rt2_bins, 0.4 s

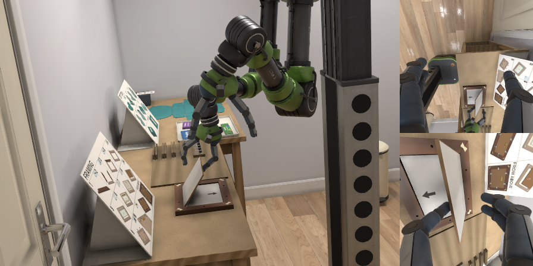R 428 55 928, 49 0 -87, 87 0 49, 50, tips 0 -34 145, 12 33 147, -12 33 146. L 358 497 1157, 2 2 -100, 99 -14 2, 126, tips 0 75 145, 12 -74 147, -12 -74 147. Base. Camera 447 1669 1502, -3 -96 -28, -99 6 -11

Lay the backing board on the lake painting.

0 130 128 128 128 128 128 154 128 128 128 128 128 128 128 128 128 128 128 128 128 128 128 0 128 128 128 128 128 128 128 128 128 128 128 128
